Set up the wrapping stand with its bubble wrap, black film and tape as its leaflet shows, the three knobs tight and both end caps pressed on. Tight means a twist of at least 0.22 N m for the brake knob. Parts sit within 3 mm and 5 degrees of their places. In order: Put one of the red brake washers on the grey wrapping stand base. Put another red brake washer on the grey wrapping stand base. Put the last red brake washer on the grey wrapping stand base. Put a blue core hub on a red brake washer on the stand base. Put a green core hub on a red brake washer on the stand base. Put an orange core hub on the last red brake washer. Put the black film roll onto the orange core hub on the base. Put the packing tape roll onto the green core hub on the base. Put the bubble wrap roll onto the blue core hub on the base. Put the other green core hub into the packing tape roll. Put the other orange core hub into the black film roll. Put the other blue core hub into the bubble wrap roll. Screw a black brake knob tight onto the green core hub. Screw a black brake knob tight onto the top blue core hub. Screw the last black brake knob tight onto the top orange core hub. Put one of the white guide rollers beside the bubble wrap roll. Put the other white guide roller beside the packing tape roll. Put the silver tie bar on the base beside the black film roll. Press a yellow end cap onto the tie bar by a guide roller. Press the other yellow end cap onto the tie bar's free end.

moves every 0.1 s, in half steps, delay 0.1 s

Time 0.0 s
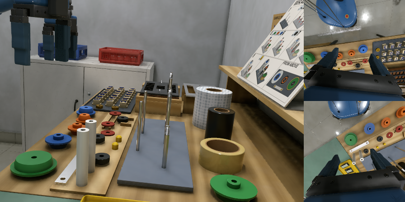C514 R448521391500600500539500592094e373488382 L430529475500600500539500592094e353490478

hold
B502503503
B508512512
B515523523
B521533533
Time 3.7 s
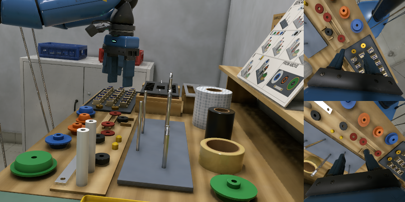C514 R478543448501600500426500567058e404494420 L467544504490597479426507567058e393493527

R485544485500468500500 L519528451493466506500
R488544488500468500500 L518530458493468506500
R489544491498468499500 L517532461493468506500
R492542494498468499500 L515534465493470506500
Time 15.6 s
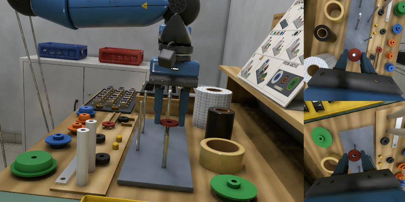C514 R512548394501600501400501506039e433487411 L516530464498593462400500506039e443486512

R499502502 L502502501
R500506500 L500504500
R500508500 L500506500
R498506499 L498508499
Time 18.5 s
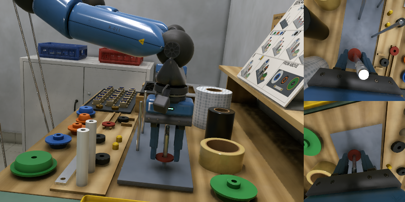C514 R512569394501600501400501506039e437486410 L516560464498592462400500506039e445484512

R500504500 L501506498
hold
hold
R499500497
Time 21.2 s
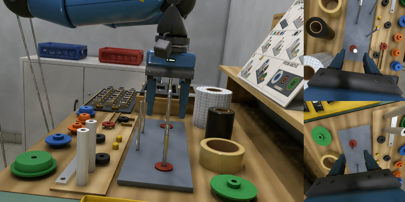C514 R509540395501600501400501506056e430489412 L516536469497593464401502513056e442486514

R453450547 L477444538504522495500
R442474564 L464456548503524497500
R437492571 L449474552506526496500
R439500572 L439488550506528496500
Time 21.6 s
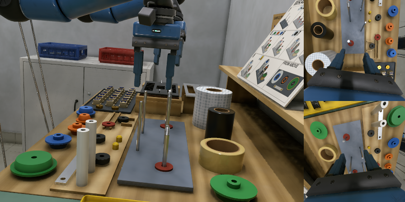C514 R499531407501600500400501506056e420492416 L510525477494594467405505530056e437489517

R439506572 L435498546504530495500
R441512572500500500500 L434504541505530493512
R444514574 L433510539507530494500
R447516573 L435516540506530496500
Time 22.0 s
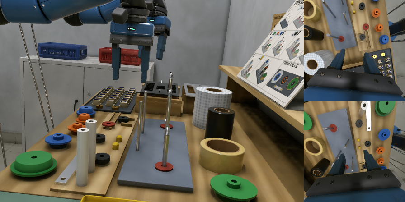C514 R485532423501600500400501506056e406494419 L496524487492596473414508551056e424492521

R454520572 L438518539507530494500
R458526571 L439518535507532494500
R465530566 L442520529507532494500
R474534561 L442520528507532494500
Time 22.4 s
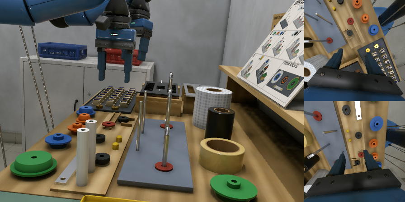C514 R475537439501600500400501506056e399494418 L482528496491598480430508571068e410494525

R484542556 L444522524507532494500
R491548551 L447524521507532494500
R497550542 L451526518507532494500
R501550533 L456526516505530493500
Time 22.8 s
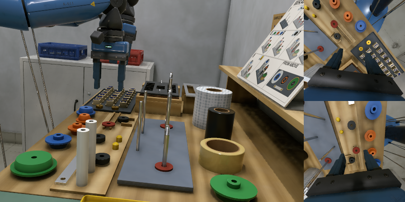C514 R472547451501600500400501506056e400494418 L469533501492599487450507586068e397494528

R500548526 L460524513505530493500
R498546521 L463522510506530496500
R498542514 L468522508506528496500
R500538511 L473520506505526493500
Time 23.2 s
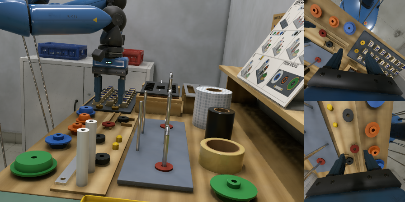C514 R472559456500600500400500506056e401494419 L460539504494600493474505596068e388492531

R499536506 L478518506505526493500
R500532504 L481516505504526495500
R498524504 L483512504504524495500
R499518502 L486510503504522495500
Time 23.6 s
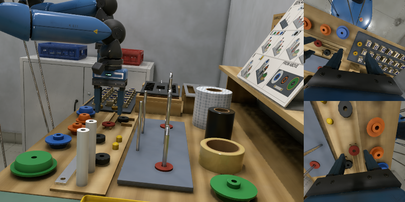C514 R472566458501600500400501506056e402494420 L456543505497600497492502600068e382491535

R500514500 L490508502503520497500
R500510500 L495504502503516497500
L497502501502510496500
R500502500
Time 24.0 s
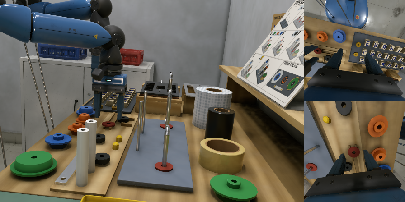C514 R471569458501600500400501506056e403494420 L454544505500600500506500600068e380490537

R500500500
hold
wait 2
R501504498
R501508498
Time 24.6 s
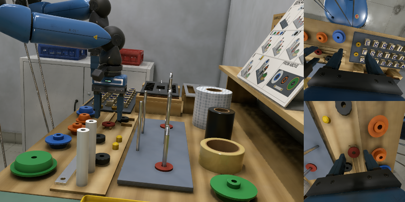C514 R471569458501600500400501506056e403494420 L454544505501600500506500600068e380490537

R501512498
R501514498499502502500
R501514498
R501512498
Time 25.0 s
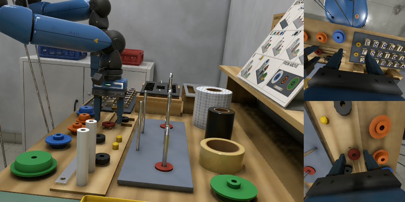C514 R472572457500600500400500507056e404494421 L454544505501600500506500600068e380490537

R501510498
R500506500
R500504500
hold
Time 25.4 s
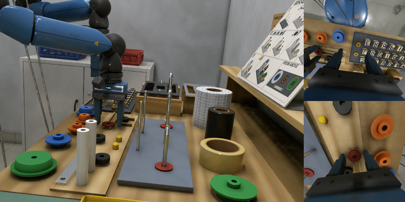C514 R472574457500600500400500507056e404494421 L454544505501600500506500600068e380490537

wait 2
R500500500500500500460
R500500500500500500460
R500498500500500500460
hold
R498500499500500500460
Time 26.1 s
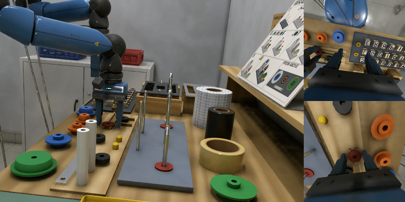C514 R472574457500600500400500507039e404494421 L454544505501600500506500600068e380490537

R498500499500500500490
R500500500500500500490
R500500500500500500490
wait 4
R500492500
